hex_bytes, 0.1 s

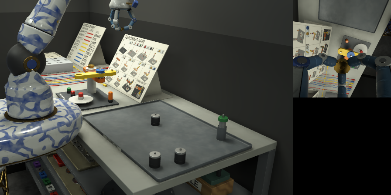R -108 163 1358, 0 100 0, -96 1 -29, 25, tips 0 -21 131, 18 10 130, -18 10 131. Base. Camera 499, 1 32 95, 100 -3 0

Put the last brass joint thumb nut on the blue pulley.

7578E27507FF8016BDECD800800800800800800800800800800800800
